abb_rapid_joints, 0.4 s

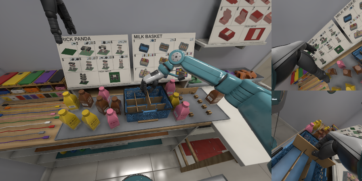R joints 81 44 -66 88 113 -72 -48, 509 -139 152, -8 15 -98, 4 99 15, 0, tips 16 40 124, 20 52 125, 5 52 125. L joints 114 24 -51 86 65 -115 50, 542 148 442, 0 0 -100, -100 0 0, 96, tips 15 12 123, 21 -106 124, 4 -106 125. Torso joints 255. Camera 170 -14 513, 71 -13 -69, -18 -98 0
T_ROB_R: MoveAbsJ [80.6,43.6,-65.7,88.3,112.7,-72.0,-48.4], vmax, fine, tool0;
T_ROB_R: g_MoveTo 0.0;
T_ROB_R: Set_thumb [15.8,40.0,123.5];
T_ROB_R: Set_index [20.1,51.6,125.4];
T_ROB_R: Set_middle [5.5,51.7,125.0];
T_ROB_L: MoveAbsJ [113.8,23.8,-51.5,86.4,64.7,-115.2,49.6], vmax, fine, tool0;
T_ROB_L: g_MoveTo 96.0;
T_ROB_L: Set_thumb [15.2,12.0,123.1];
T_ROB_L: Set_index [21.2,-105.7,124.2];
T_ROB_L: Set_middle [4.1,-106.2,125.3];
Set_torso [254.9];

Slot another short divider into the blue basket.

T_ROB_R: MoveAbsJ [79.9,43.5,-65.8,87.9,112.3,-71.7,-49.1], vmax, fine, tool0;
T_ROB_R: g_MoveTo 0.4;
T_ROB_R: Set_thumb [18.9,66.7,110.6];
T_ROB_R: Set_index [19.5,31.5,115.5];
T_ROB_R: Set_middle [5.1,41.0,119.1];
